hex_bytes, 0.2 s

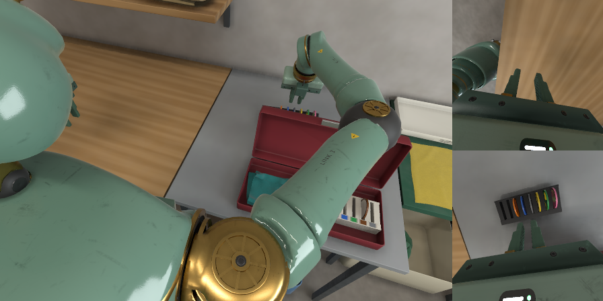R 228 535 640, 6 96 27, 97 0 -22, 15. L -449 529 541, 0 100 -1, 25 1 97, 30. Base. Camera 686, 1 78 62, 100 -1 0

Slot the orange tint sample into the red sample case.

8EA6E498E80D8287E5DD8800800800800800800B9B800800800
